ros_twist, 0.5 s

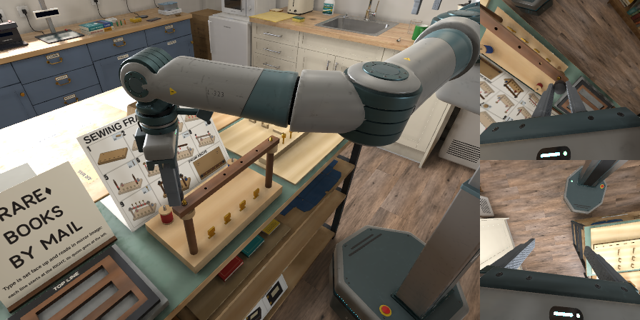R 438 -278 430, 0 0 -100, 0 100 0, 128. L 191 906 247, 0 0 -100, -91 42 0, 32. Base. Camera -259 1015 679, 67 -41 -62, -53 -85 -2

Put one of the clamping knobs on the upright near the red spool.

right_twist: {linear: {x: 0.000, y: 0.000, z: 0.000}, angular: {x: 0.00, y: 0.00, z: 0.00}}
right_gripper: {position: 0.128}
left_twist: {linear: {x: 0.001, y: -0.004, z: 0.000}, angular: {x: 0.00, y: 0.00, z: 0.00}}
left_gripper: {position: 0.000}
cmd_vel: {linear: {x: 0.000, y: 0.000}, angular: {z: 0.000}}
